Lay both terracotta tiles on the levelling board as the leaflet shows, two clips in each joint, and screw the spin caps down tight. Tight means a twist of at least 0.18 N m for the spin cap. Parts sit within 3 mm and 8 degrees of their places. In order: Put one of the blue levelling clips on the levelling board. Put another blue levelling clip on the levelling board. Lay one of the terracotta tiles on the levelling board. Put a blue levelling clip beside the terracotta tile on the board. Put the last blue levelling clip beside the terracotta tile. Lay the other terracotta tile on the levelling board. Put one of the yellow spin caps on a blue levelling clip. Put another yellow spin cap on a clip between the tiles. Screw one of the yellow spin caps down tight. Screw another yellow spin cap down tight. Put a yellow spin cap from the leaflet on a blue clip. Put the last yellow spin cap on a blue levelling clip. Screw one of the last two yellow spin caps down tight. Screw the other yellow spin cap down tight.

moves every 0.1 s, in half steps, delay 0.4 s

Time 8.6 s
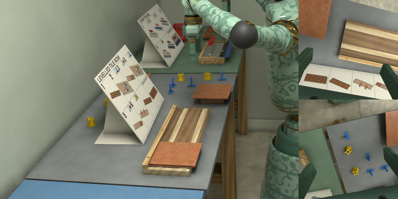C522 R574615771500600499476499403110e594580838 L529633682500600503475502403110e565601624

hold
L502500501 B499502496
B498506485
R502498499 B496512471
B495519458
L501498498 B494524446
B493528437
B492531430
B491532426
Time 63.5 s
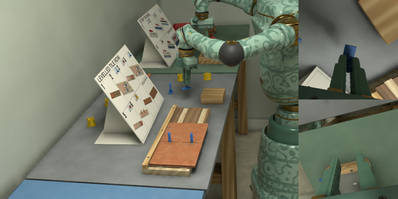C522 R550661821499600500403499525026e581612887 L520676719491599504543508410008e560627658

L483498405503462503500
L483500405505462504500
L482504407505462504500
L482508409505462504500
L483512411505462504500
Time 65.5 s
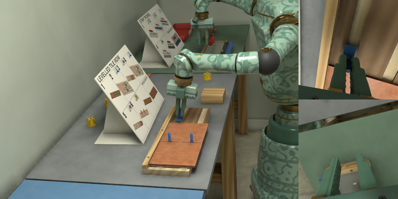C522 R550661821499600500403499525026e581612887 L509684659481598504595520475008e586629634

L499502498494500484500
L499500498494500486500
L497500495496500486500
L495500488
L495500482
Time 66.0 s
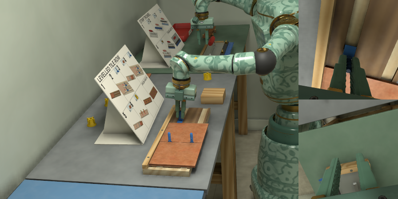C522 R550661821499600500403499525026e581612887 L509685658489599502596511475008e583630636

L494500479500500500500
L494500477
L494500479
L496498484
L498498491
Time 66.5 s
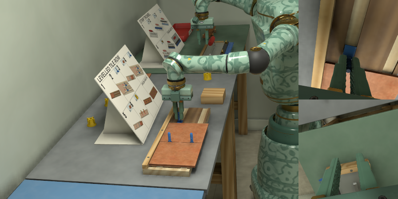C522 R550661821499600500403499525026e581612887 L508685655497600500597503475008e578629640

hold
hold
hold
L501500498498500501518
hold
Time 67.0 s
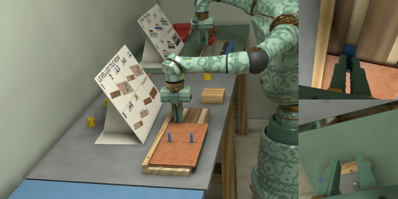C522 R550661821499600500403499525026e581612887 L506685652497600501597503475008e577629640

hold
L500498500
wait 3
L500470500
L501446504500502500500
L500448515500512500500
L501468525500526500504
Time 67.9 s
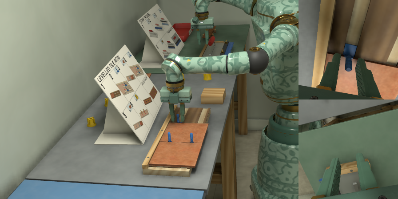C522 R550661821499600500403499525026e581612887 L506685651497600500597503475026e578629640

L500480535500534500500
L499486539500538500500
L500488542500538500500
L500490542500538500500
L499490544500538500500
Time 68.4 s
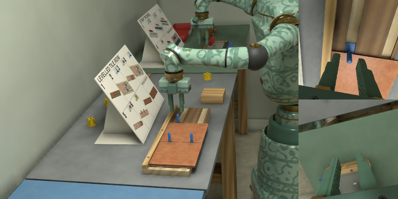C522 R550661821499600500403499525026e581612887 L506676654497600500594503466030e577626640

L501492546501540498500
L501492546500540500500
L501494544500538500500
L501494546500538500500
L501496546500538500500
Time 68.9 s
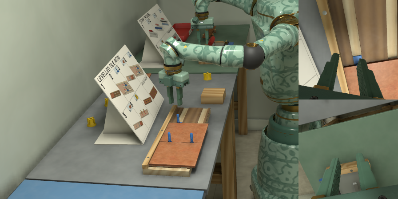C522 R550661821499600500403499525026e581612887 L506673664497600501579503438030e574626643

L500496548500538500500
L500496548500538500500
L500496548500540500500
L501498546500540500500
L500498548500538500500
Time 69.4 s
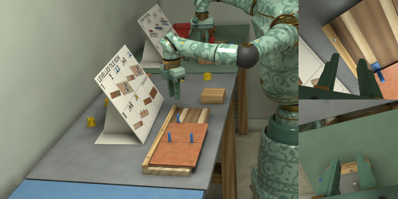C522 R550661821499600500403499525026e581612887 L505671677497600502548503412030e570626646

L500498548500538500500
L499498550500538500500
L500498548500538500500
L500498548500538500500
L502500549500538500500
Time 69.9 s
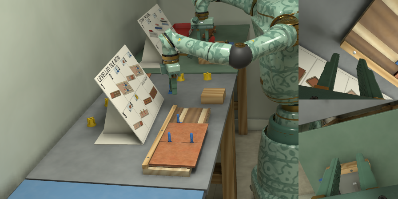C522 R550661821499600500403499525026e581612887 L505671690498600502514502401030e565627652

L502502549500538500500
L500502548500540500500
L498502548500540500500
L500502548500538500500e484516533
L500502548500538500500
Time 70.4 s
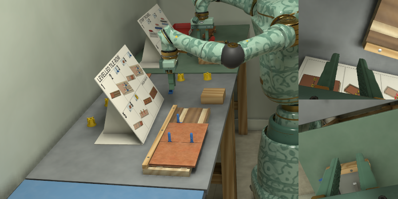C522 R550661821499600500403499525026e581612887 L504671703499600502478502402030e560629659

L501502546500538500500
L501504546502538501500
L501504546500538500500
L499504546500538500500
L498504548499538502500
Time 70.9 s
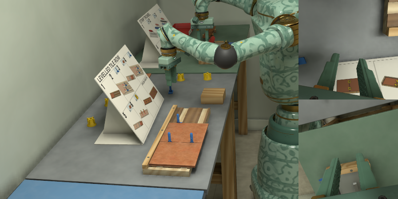C522 R550661821499600500403499525026e581612887 L504672716501600502444502417030e555632667

L501506546499540502500
L501508544500540500500
L499508544500538500500
L501510544502538501500
L501510544502538501500e494524540
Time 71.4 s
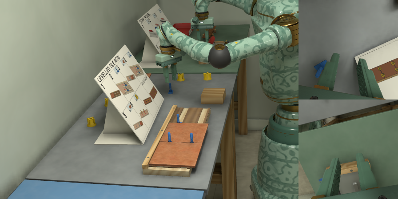C522 R550661821499600500403499525026e581612887 L503673729501600502419502442030e551634677

L500510542499538502500
L500514542499538502500
L501514538500538500500
L500514534500536500500
L500514527499532502500
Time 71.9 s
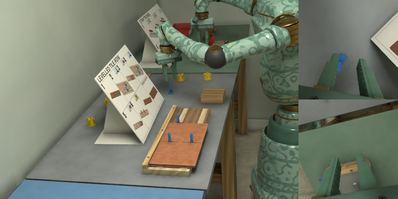C522 R550661821499600500403499525026e581612887 L503676741502600502403503475030e549638687

L501510517500520500500
hold
hold
hold
L499520502501500502500
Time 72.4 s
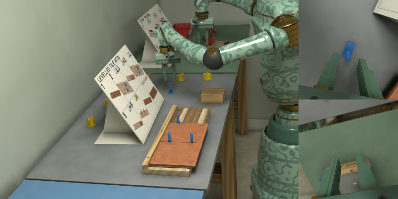C522 R550661821499600500403499525026e581612887 L502680751503600500400502508030e548643697

L497542503501502502500
L499548504500502500500
L499540502
L500524500
hold
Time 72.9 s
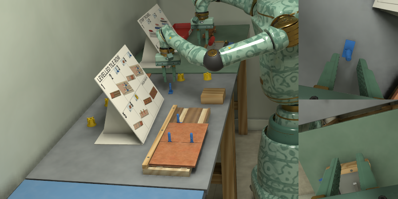C522 R550661821499600500403499525026e581612887 L502683752502600501401502512030e549644698

hold
L502498501500500500470
hold
hold
hold
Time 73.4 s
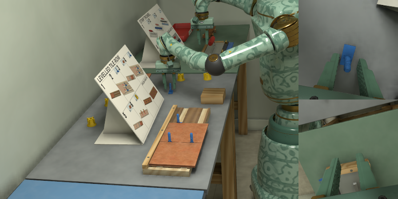C522 R550661821499600500403499525026e581612887 L502691752503600501401502512030e550650699

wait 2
L502476492
L506452479499502502500
L514450448501502504500e501484442
L523464417501502504500e512496412
L527472397501504502500e521496396
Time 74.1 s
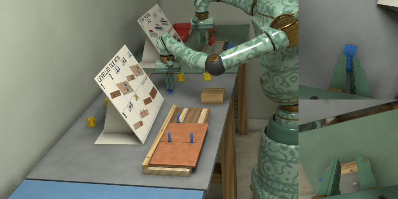C522 R550661821499600500403499525026e581612887 L502690752503600501401503512008e550650699

L527476391501504502500e529494396
L527478389501504502500e537494398
L527480389501504502500e544496405
L527484389499504504500
L527488389499504504500
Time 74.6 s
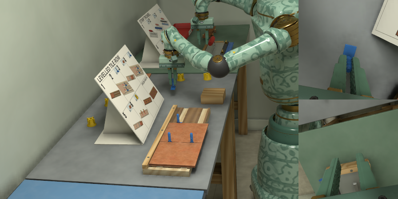C522 R550661821499600500403499525026e581612887 L506680737498600502401498515008e552647682

L529490390501504504500
L529492390
L529496390501502504500e572504434
L529498392501504504500e577506440
L529502390499504504500e578500444
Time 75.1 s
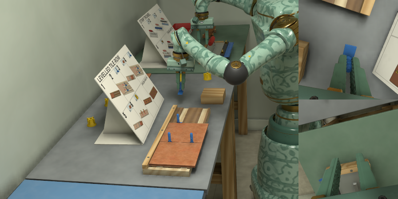C522 R550661821499600500403499525026e581612887 L513675708494600503402493518008e565646656

L529504392499504504500e580494449
L527512395501504504500e580492455
L526518401500504506500e576490462
L520522420
L515520444499502504500
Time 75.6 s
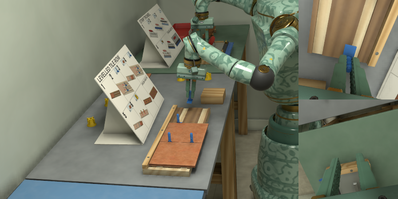C522 R550661821499600500403499525026e581612887 L521674679490599504403489521008e585646639

L509512471
hold
hold
hold
hold
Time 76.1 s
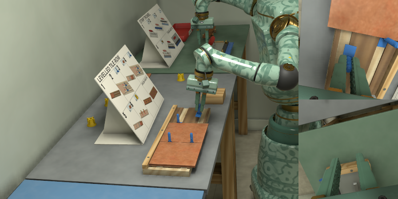C522 R550661821499600500403499525026e581612887 L526679657486599505404485524008e603644630

L501514498
L501528496
L503526497
L505516497501500498500
L505506497500500494500
L502504499497500489500
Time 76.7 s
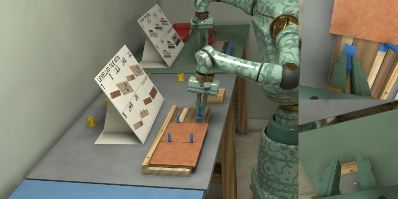C522 R550661821499600500403499525026e581612887 L527681654485599505404485525008e604644629

L501504498496500486500
L499504498494500484500
L499504498496500484500
L495504494496500486500
L496504486498500491500
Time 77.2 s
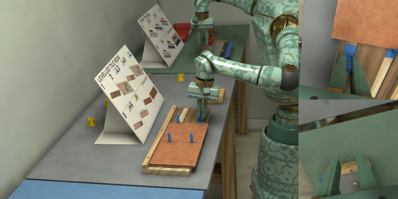C522 R550661821499600500403499525026e581612887 L527685654490599504404489524008e603645630

L493502481
L492502477
L495502475
L496502478
L497502482498500501500
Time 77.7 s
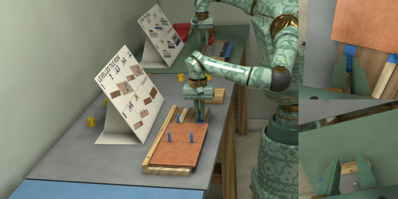C522 R550661821499600500403499525026e581612887 L526685653502600501403502524008e595646633

L497502489
hold
hold
hold
L501502496500500500518
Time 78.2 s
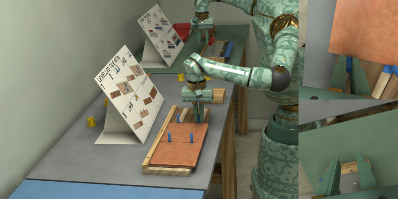C522 R550661821499600500403499525026e581612887 L525685647502600501403502525008e595646633

hold
hold
hold
hold
hold
L500472500
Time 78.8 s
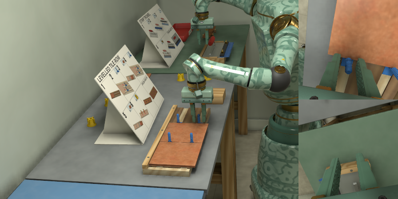C522 R550661821499600500403499525026e581612887 L525686647503600501403502525026e595646633

L499446502499502502500
L495448515498512506500
L493468529500522508503
L490480541500530513500
L488484547500532515500
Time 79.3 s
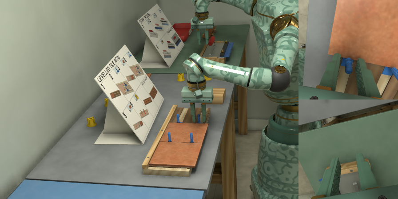C522 R550661821499600500403499525026e581612887 L525684647503600501403502525026e595645633

L487486550497534516495e490520512
L486486552497534516500e488522513
L486488552495534515500e485522514
L486488552495534515500
L486488554495534515500
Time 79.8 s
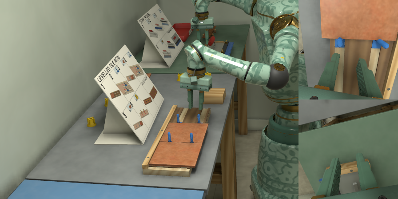C522 R550661821499600500403499525026e581612887 L523675655494600500410494544029e593644633

L488488555493534515500
L488488555491534516500
L486488554491532516500
L485490556491532516500
L487490557491532516500e476528530
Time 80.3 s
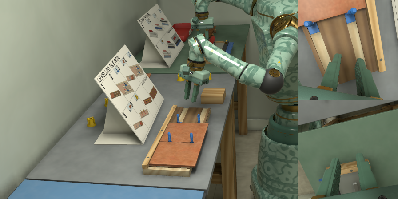C522 R550661821499600500403499525026e581612887 L519671669479598500430485570024e589650637

L487490557489532515500e476528532
L486490554487532515500e473526534
L485490556487532517500
L485490556487532517500
L486488559485530516500
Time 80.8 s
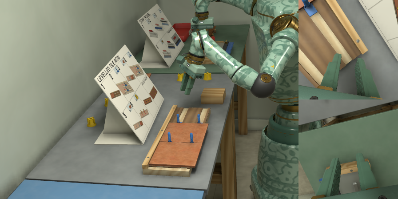C522 R550661821499600500403499525026e581612887 L515669684466594500457484589024e583655643

L486490559485530516500
L486490559482530518500e478526546
L487492557482530518500e479526548
L485490556483528516500e480522546
L485492556481528515500e480520546
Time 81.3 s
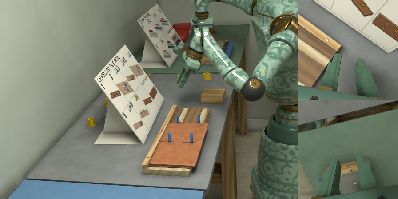C522 R550661821499600500403499525026e581612887 L511666699452588500487493599024e576661653

L485490556480528517500
L486492559480526519500
L486492559478526518500
L486492559478526516500
L487492557478526516500
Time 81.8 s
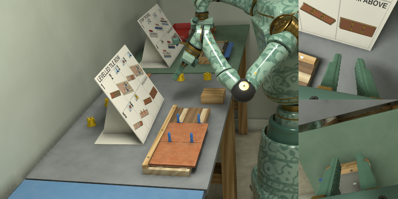C522 R550661821499600500403499525026e581612887 L507664714440580500514510599024e570667665

L487494557478524518500
L487494557476524518500
L489492557476524518500
L488494555474522517500
L488494555474522517500
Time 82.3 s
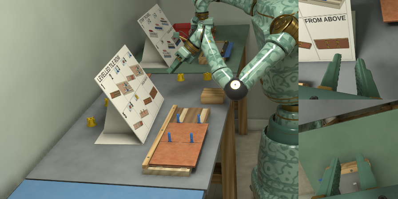C522 R550661821499600500403499525026e581612887 L503663730429570501534533588024e565668675

L486496554474520517500
L486496554474520517500
L486498552472520517500
L488498553472518517500
L488500553472518517500
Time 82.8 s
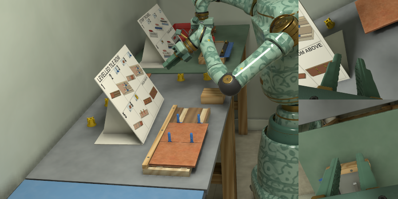C522 R550661821499600500403499525026e581612887 L499662745419558501543558569024e560665682

L488500555472518517500
L487500550472516517500
L489504549472514517500
L489506549470514516500
L488506547470514516500
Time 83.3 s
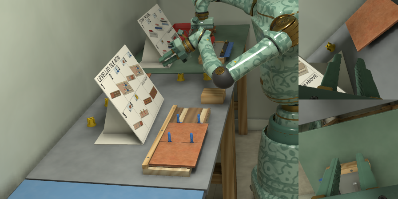C522 R550661821499600500403499525026e581612887 L495662759411546502542580543024e555660690

L488508540470512516500
L490510533475510513500
L494506519485506508500
hold
hold
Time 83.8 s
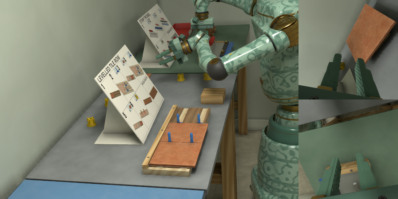C522 R550661821499600500403499525026e581612887 L491663772405532503533594513024e552654699

hold
L492520498500504500500
L483544495500510500500
L478554491500512500500
L477554493500512500500
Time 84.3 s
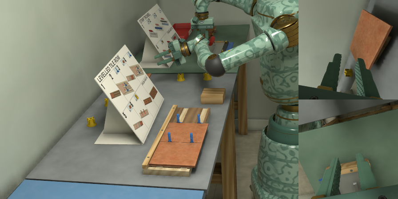C522 R550661821499600500403499525026e581612887 L490665777404527504527596500024e551652702

L477556493500512500500
L479556494500512500500
L474546496501510498500
L469532499501508498500
L469518505
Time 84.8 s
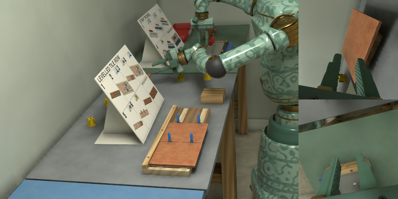C522 R550661821499600500403499525026e581612887 L485675775404526511526596497024e551652698

L473512506
L484504506
hold
hold
L501498498500500500476
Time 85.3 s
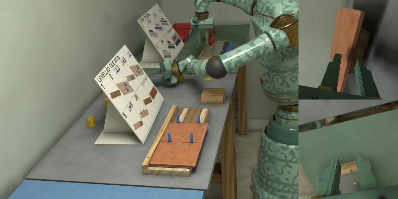C522 R550661821499600500403499525026e581612887 L477686775405527518527596496024e551652698

hold
hold
hold
hold
hold
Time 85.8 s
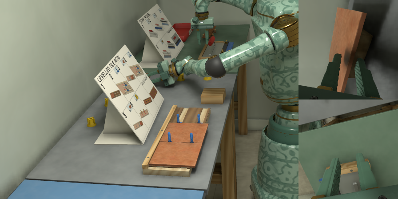C522 R550661821499600500403499525026e581612887 L475687775406527518527596496013e551652700

L500480500
L498456501
L495438503e487454496
L498430501e485446495
L523426501e490456486
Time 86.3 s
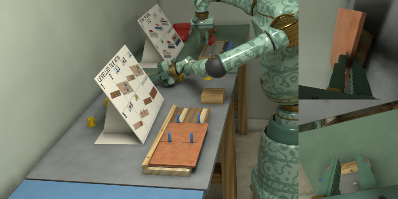C522 R550661821499600500403499525026e581612887 L475686775405526519526597496010e551652700

L550422501
L566420501501500502500
L571420501
L575420500
L577420500
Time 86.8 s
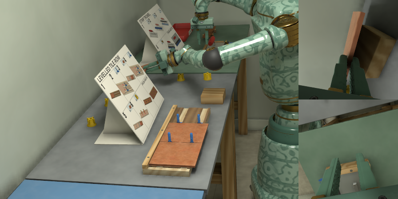C522 R550661821499600500403499525026e581612887 L476672776406528518527596495007e548642697

L579422501
L579424501
L582428500
L580434499
L567450499
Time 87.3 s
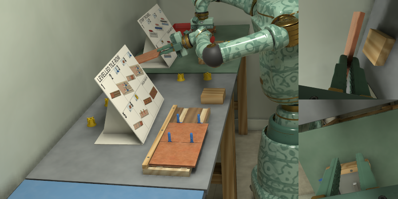C522 R550661821499600500403499525026e581612887 L493654776406528518528596495007e548638693

L550466501
L527480500
L510490501
hold
hold
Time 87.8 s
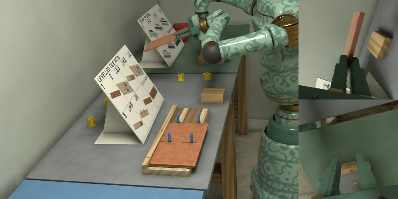C522 R550661821499600500403499525026e581612887 L514637775406528518528596495007e547636697

B500500501
B495505508
L502496499501500504500 B485513520
L506494494 B475521534
B467527546
B462531552
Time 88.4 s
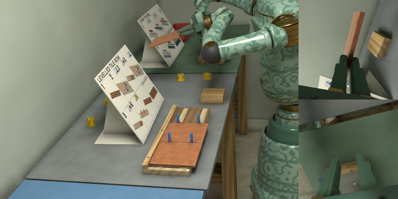C522 R550661821499600500403499525026e581612887 L519634775406528518527596496007e547637699

B460532554
B462530551
B468526543
B477520532
B488511518
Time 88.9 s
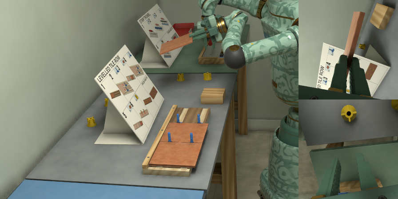C522 R557661796499600500401499512026e579612865 L532634747404527506527596499007e571637675

hold
hold
hold
hold
hold
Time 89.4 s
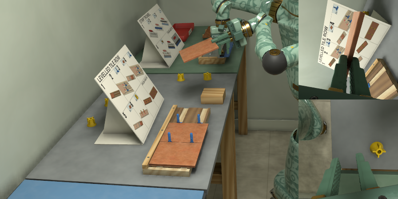C522 R569661771499600500400499498026e580612843 L551633719404526492526596503007e598637653

hold
hold
hold
L501498496
L497506476499504502500
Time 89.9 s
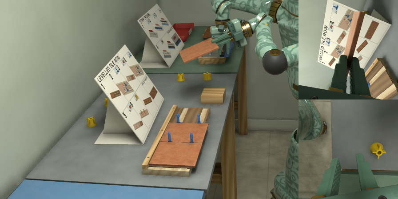C522 R568661771499600500400499498026e580612843 L551634719404527492526596503007e598637653

L492516452499510502500
L488532429499512502500
L485546418499512502500
L484556416500514500500
L484560416499514502500e580490403
